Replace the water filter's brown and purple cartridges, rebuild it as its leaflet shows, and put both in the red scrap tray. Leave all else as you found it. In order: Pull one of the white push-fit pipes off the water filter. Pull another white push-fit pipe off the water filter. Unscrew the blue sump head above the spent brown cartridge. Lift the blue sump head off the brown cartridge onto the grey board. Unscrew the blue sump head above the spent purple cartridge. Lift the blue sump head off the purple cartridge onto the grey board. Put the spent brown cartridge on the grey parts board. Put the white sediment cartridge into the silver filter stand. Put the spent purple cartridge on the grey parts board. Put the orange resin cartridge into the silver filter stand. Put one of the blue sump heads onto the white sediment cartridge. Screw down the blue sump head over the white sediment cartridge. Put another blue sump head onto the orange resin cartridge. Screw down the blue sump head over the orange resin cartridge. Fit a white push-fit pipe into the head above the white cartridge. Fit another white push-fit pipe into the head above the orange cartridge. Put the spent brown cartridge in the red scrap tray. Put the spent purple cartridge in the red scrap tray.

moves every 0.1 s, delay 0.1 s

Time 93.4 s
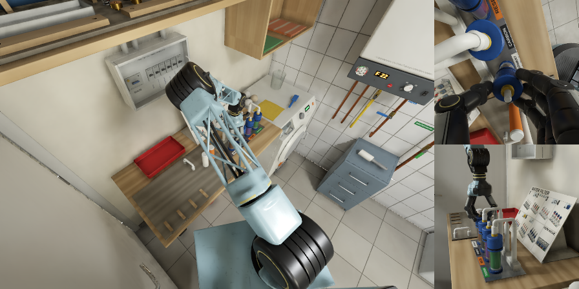C552 R524725449500600500539500408051t500464675i530524676m500538678r470524676e480584368

R501500499500488500500
R501500499500492500500
hold
hold
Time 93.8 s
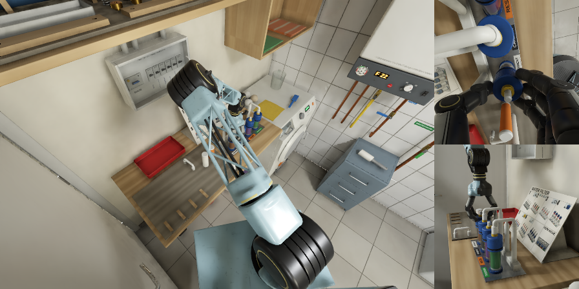C552 R524725449500600500552499415051t500464675i530524676m500538678r470524676e481583368

Rt500518495i500496499m500484497r500494498
Rt500506499i500498500m500494500r500498500
Rt500499500i500501500m500501500r500501500
hold
R501501499i500501500m500501500r500501500
Rt500500499i500502500m500501500r500501500
Rt500498500i500504500m500503500r500504500
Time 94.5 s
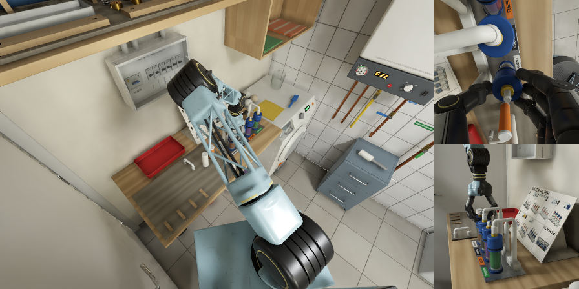C552 R524725448500600500552500415055t500461676i530525676m500540678r470526677e481583369

Rt500494500i500510501m500506500r500511501
Rt500491500i500515501m500507500r500516501
Rt500491500i500513501m500504500
Rt500497501
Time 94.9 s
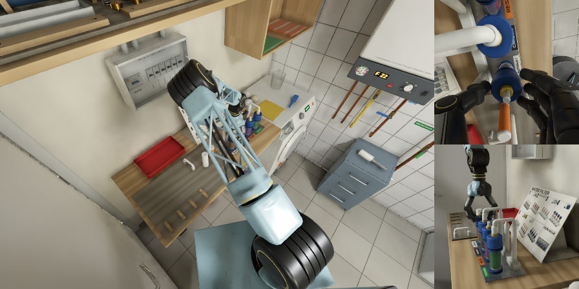C552 R525725448500600500552500415065t500456675i530534677m500545678r470535678e481583369

Rt500501501i500504501m500499500
R500499500m500498499r500502500
R500493500t500502500m500497500
R500487500m500498500
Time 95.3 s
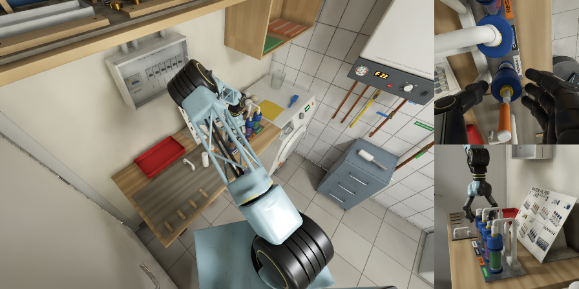C552 R525725448500600500552499415068t500454676i530543678m500545678r470543678e481583368

R500481501
R499480502
R499486502
R500495500500500500500
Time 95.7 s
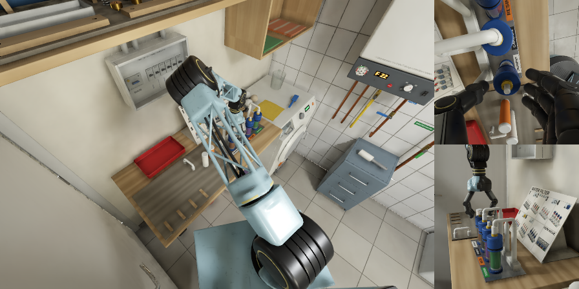C552 R524717449500600500552500415066t500454676i530543678m500544678r470543678e481578366

hold
hold
Rt500504500i500496500m500496500r500497501
Rt500505500i500495500m500495500r500495501
Rt500505500i500495500m500495500r500495500
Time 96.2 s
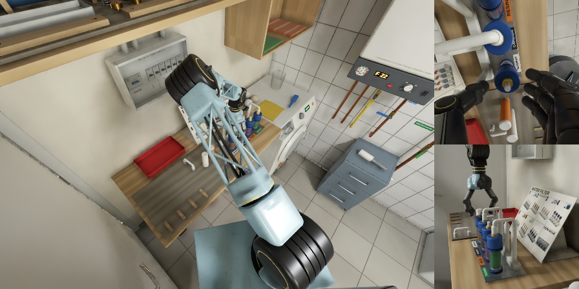C552 R524717449500600500552500415063t500456676i530541678m500542678r470542678e481578366

Rt500505500i500495500m500495500r500495500
Rt500505500i500495500m500495500r500495500
Rt500506500i500494500m500495500r500495500
Rt500506500i500494500m500495500r500495500
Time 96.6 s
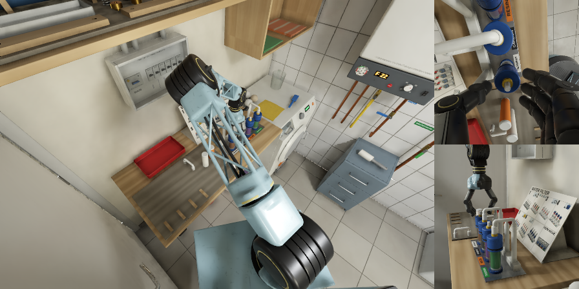C552 R524717449500600500552500415053t500460676i530536678m500537678r470536678e481578366

Rt500506500i500494500m500495500r500495500
Rt500506500i500494500m500495500r500495500
Rt500506500i500494500m500495500r500495500
Rt500506500i500494500m500495500r500495500
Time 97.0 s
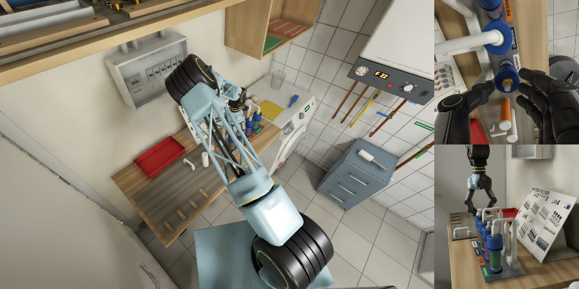C552 R524717449500600500552500415040t500467676i530529678m500531678r470530678e481578366

Rt500506500i500494500m500495500r500495500
Rt500506500i500494500m500495500r500495500
Rt500506500i500494500m500495500r500495500
Rt500506500i500494500m500495500r500495500
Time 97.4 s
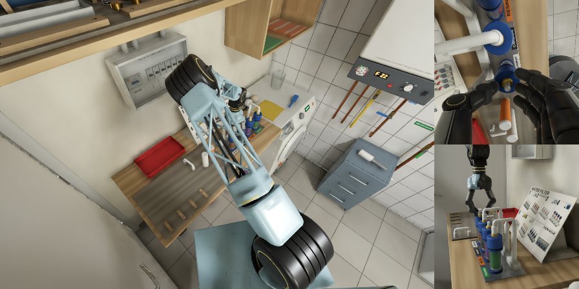C552 R524717449500600500552500415027t500474676i530522678m500525678r470524678e481578366

Rt500506500i500494500m500495500r500495500
Rt500506500i500494500m500495500r500495500
Rt500506500i500494500m500495500r500495500
Rt500506500i500494500m500495500r500495500
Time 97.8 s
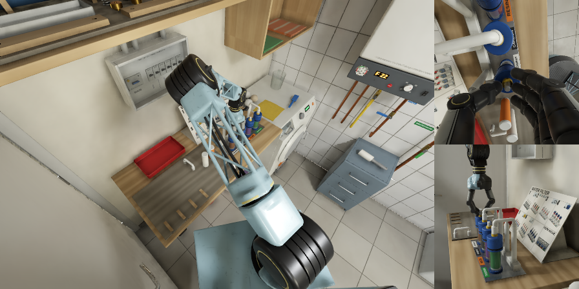C552 R524717449500600500552500415015t500481676i530515678m500519678r470519678e481578366

Rt500506500i500494500m500499500r500495500
Rt500501500r500494500
Rr500494499
R500500501r500494499
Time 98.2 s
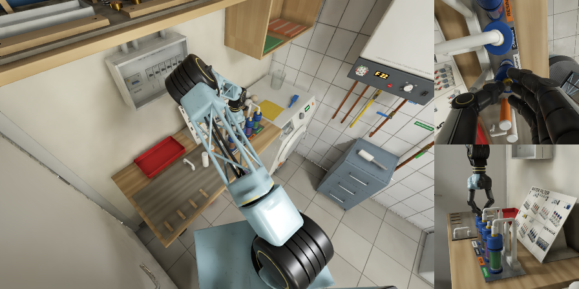C552 R524717449500600500552500415009t500485677i530508679m500518679r470511678e481578366

R499500502t500507497i500497498m500496498r500498499
Rt500516493i500492497m500491497r500495498
R499500501t500523489i500488495m500486495r500492496
R499500500500492500500t500523488i500490495m500483493r500491495e500500500
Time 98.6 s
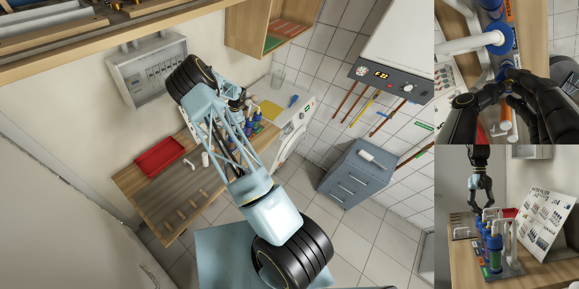C552 R524717449500600500552500415007t500488675i530504677m500518679r470507677e481578366

R499500499500476500500t500521489i500493497m500481493r500494497
R499500497500462501500e521482503
R500500497500454501500t500519490m500479493e530476505
R500499497500450501500
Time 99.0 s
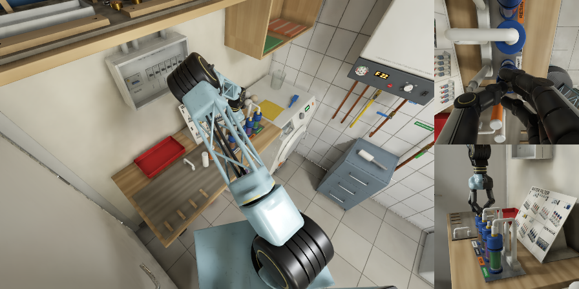C552 R524717449500600500574500433005t500491674i530494673m500520679r470499673e485576367

R500499497500448500500
R501500497500448500500
R502500497500449500500
R502500497500449501500
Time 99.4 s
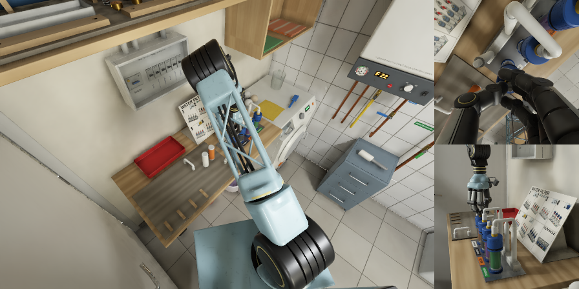C552 R523717448501600500600499497005t500491674i530493673m500520679r470498673e495568368

R502500497499448501500
R503500498499447501500
R503500498499446500500
R504500499500445500500t500518491m500478492
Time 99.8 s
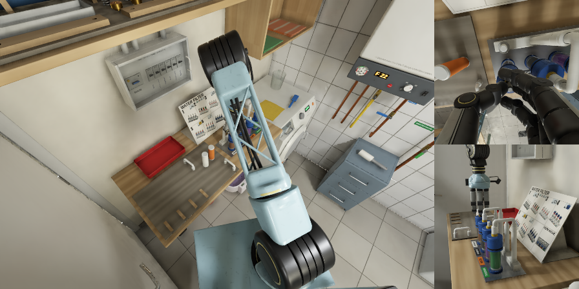C552 R524717447500600500571500571005t500491674i530493673m500520679r470498673e508562370

R504500500500445501500
R504500500499444501500e531494505
R504500501499444501500e529496505
R503500502499444500500e530497504
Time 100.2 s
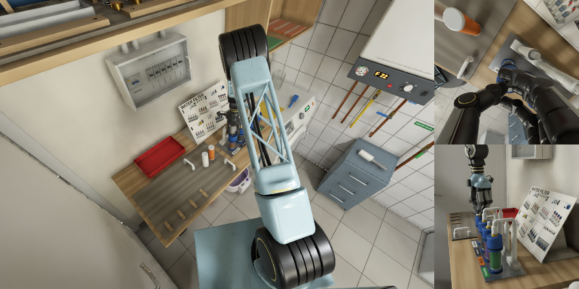C552 R524717447500600500500500600005t500491675i530493673m500520679r470498673e519559372

R503500502500444500500
R503500503500443501500
R502500503499442501500
R502500503499441500500
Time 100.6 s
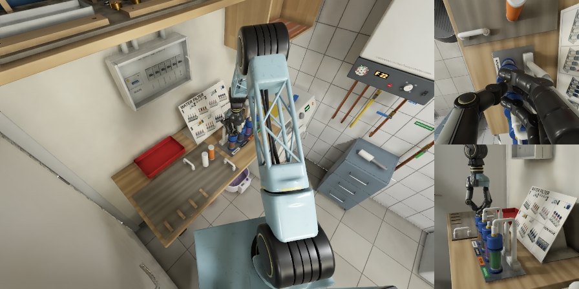C552 R526716447500600501429499571005t500491675i530493673m500520679r470498673e533558373

R501500503500441500500
R500500503500442500500m500477491r500499500e527504504
R499500503500444500500
R498500503499445500500
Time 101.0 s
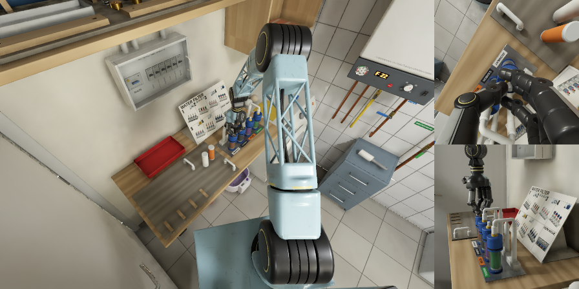C552 R526716448500600500400500497005t500491675i530493673m500520679r470498673e544560375

R498500503500445500500
R498500502500449500500
R498500501500457500500
R499500500500473500500
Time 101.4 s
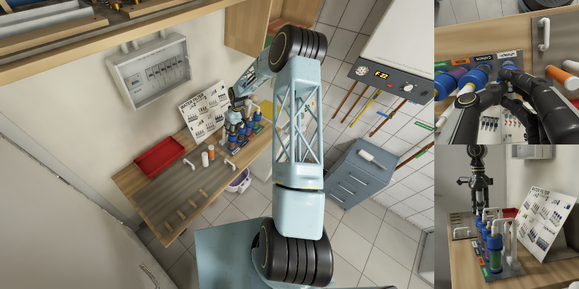C552 R526716449500600500428500430005t500491675i530493673m500520679r470498673e555563376

R499500500
hold
hold
R500500500500504500500t500510496m500486496
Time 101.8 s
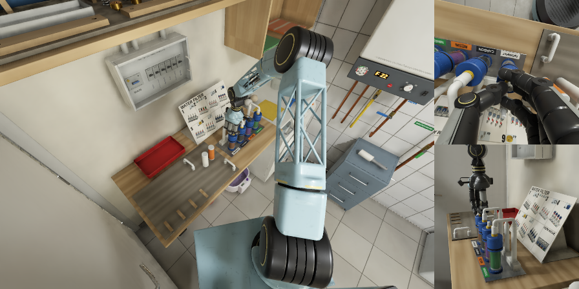C552 R526716449500600500441500420005t500491675i530493673m500520679r470498673e557563376

R500500500500510500500t500501500m500499500
R500500499500521499500t500499500i500501500m500501500r500501500
R501501499500533499500
R501501498500545500500t500499499i500502500m500500499r500502500
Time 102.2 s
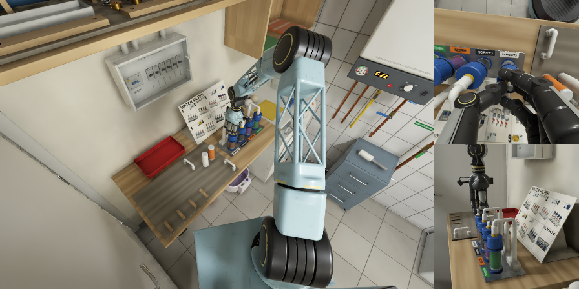C552 R526716449500600500426500433009t500489675i530494673m500522680r470498673e552562376

R501500497501552500500i500502500m500500499r500502500
R500500497500555500500t500496500i500505501m500504500r500505501
R499500498500556499500t500490500i500516503m500507499r500514503
R499500498500556499500t500485500i500522504m500507499r500518504
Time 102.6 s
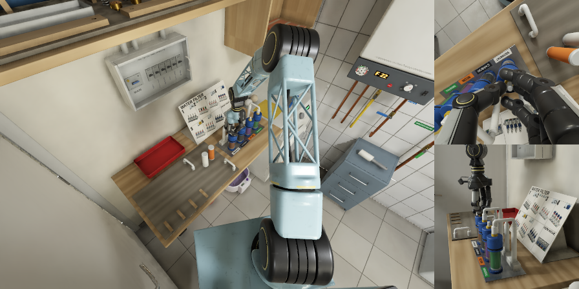C552 R526716449499600500400499500014t500487675i530498673m500524679r470502673e542560375

R499499498500556500500t500490501i500520504m500503500r500516504e467496496
R499499498500556500500t500495501m500499500
R499500499500556500500r500505502
R498501499500555499500i500503501m500497500r500503501
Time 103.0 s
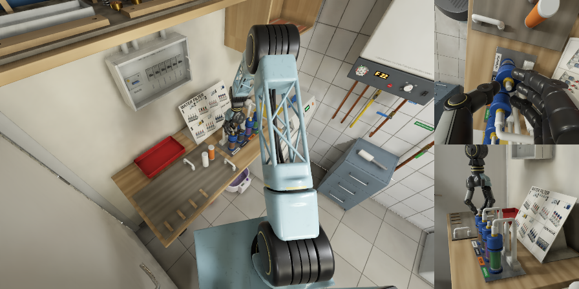C552 R526716448499600500423500564029t500476676i530518677m500529679r470519677e532559374

R499500499500555499500m500497500
R498499499500555500500m500497500r500501500
R498499500501556500500m500497500
R498500500500556500500m500497500
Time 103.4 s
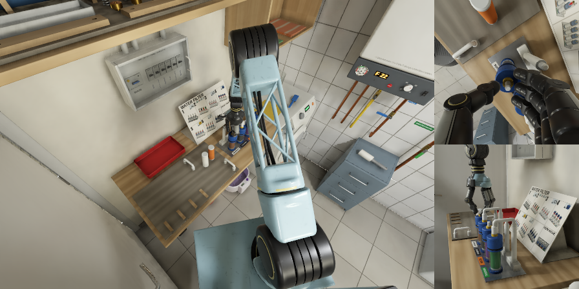C552 R525716448500600500490500600026t500476676i530521678m500525678r470521678e521560372

R498500501500555499500m500497500
R499500501500554499500
R499501501500554500500
R500500501501553500500
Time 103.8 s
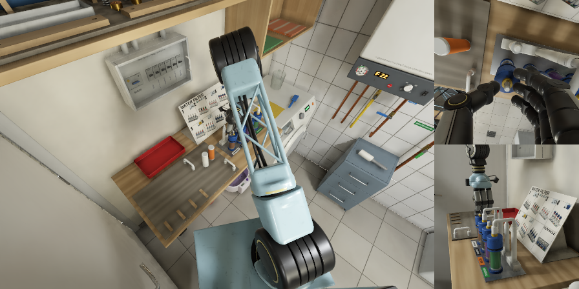C552 R524716448500600500563500577023t500476676i530521678m500522678r470521678e509562371

R500500501501553500500
R499500501500552499500e471513495
R500500501500551500500
R500500501500551500500
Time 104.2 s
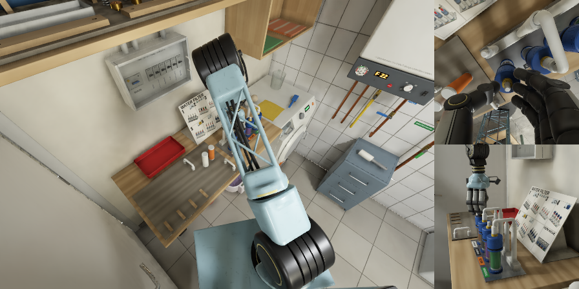C552 R524716448500600500599500513022t500476676i530521678m500521678r470521678e499566369

R501500501500551500500
R500500501500548499500e475516496
R500500501500544499500
R500500501501534499500
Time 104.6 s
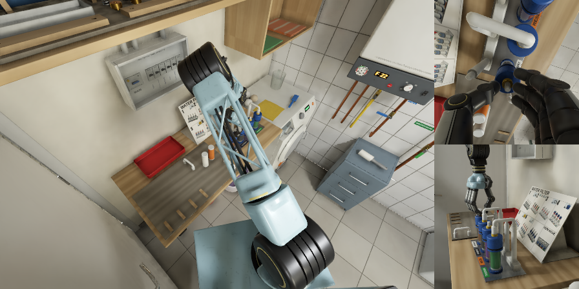C552 R524716449500600500584500446022t500476676i530521678m500521678r470521678e489572368

R502500500500518500500
hold
hold
hold
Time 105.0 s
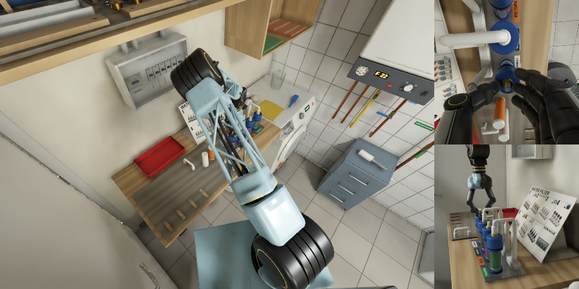C552 R525716449500600500563500422022t500476676i530521678m500521678r470521678e486575367

Rt500502500i500498500m500498500r500498500
Rt500505500i500495500m500494500r500495500
Rt500505500i500495500r500495500
Rt500505500i500495500m500494500r500494500
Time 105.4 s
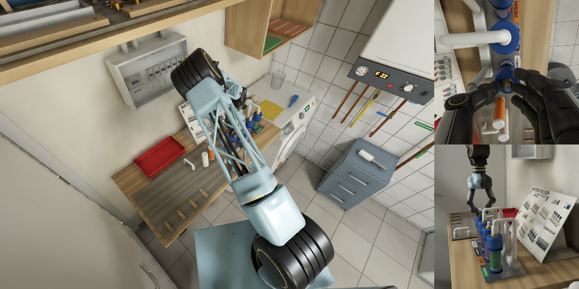C552 R524716449500600500563500423019t500477676i530519678m500519678r470520678e486575367

Rt500505500i500495500m500499500r500494500
Rt500505500i500495500m500500499r500494500
Rt500505500i500495500m500500499r500494500
Rt500505500i500495500r500494500
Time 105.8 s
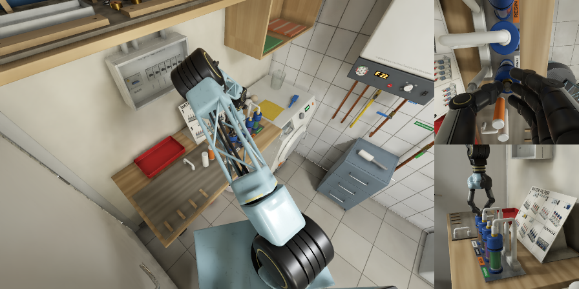C552 R524716449500600500564500423010t500484676i530512678m500518679r470512678e486575367

Rt500501500i500499500r500499500
R499500500t500507496i500497498m500494498r500497498
R497500501t500516492i500493496m500489496r500493496
Rt500523488i500489495m500485494r500489494
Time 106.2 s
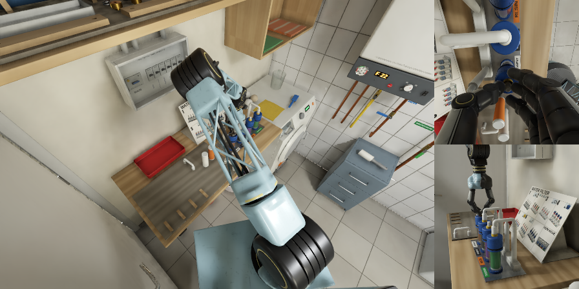C552 R524716449500600500564500423008t500487675i530508677m500518678r470507677e485575367

R498499501500498500500t500520490m500484494
R499499499500486500500m500481493r500495498
R499499498500471500500m500479493
R499499497500459500500r500499500e514487501
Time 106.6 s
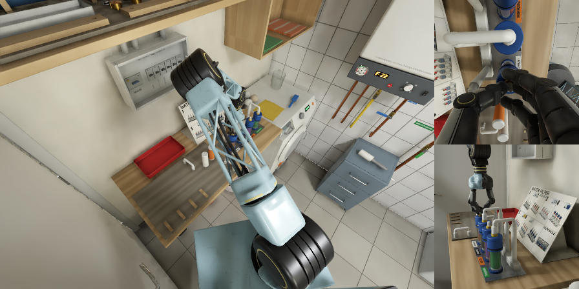C552 R524716449500600500573499431006t500491674i530499673m500520679r470498673e487573367

R499499497500453501500i500499500r500499500
R500499497500451501500
R501499497500449501500
R501499497500448500500
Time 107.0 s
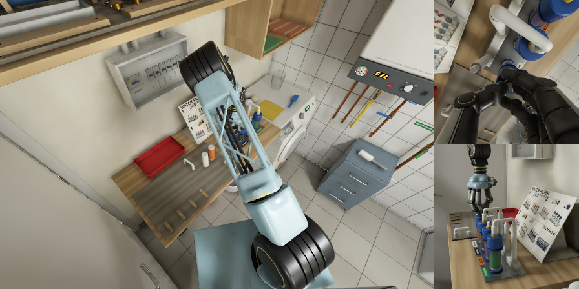C552 R523717449500600500599500489005t500491674i530498673m500520679r470497673e495568368

R502499497500448500500e523487503
R502499497499448501500
R503499498499448501500
R503499498499447501500i500499500m500478492r500499500
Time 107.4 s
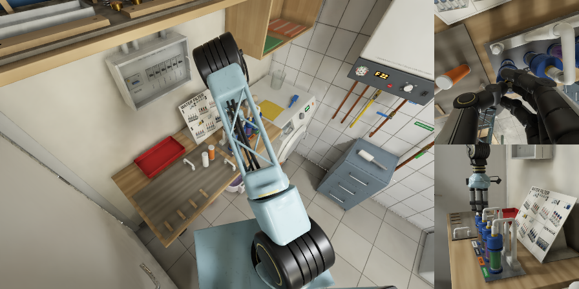C552 R524717448500600500581500559006t500491674i530498673m500520679r470497673e505563370

R504499499500446501500
R504499500500446501500
R504499500500445500500
R504499501499444500500
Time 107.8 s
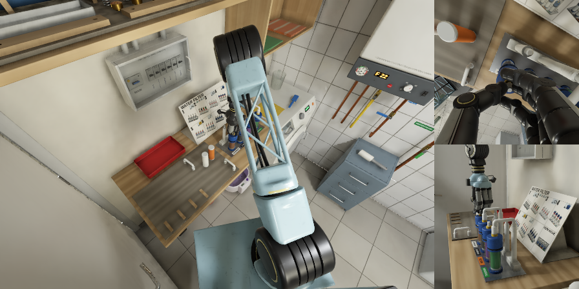C552 R524716447500600500519500598005t500491674i530497673m500520679r470496673e517559371

R504499502499444500500
R504499503499444501500e530498504
R503499503500443501500
R503500504500443500500
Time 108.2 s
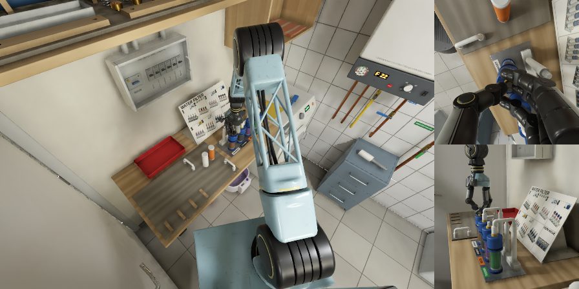C552 R525716447500600500443500582005t500491674i530497673m500520679r470496673e529558373

R502499504500444500500
R501499504499444500500
R501500505499443500500
R500500505500443500500
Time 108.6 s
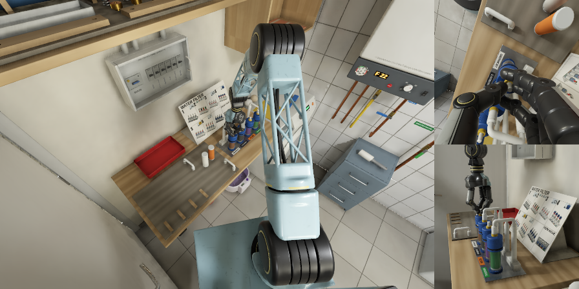C552 R526716448500600500401500517006t500491674i530497673m500520679r470496673e541559374

R499499504500444500500t500517492m500477491
R498499504500445500500
R498500503500450500500
R498500502500458500500
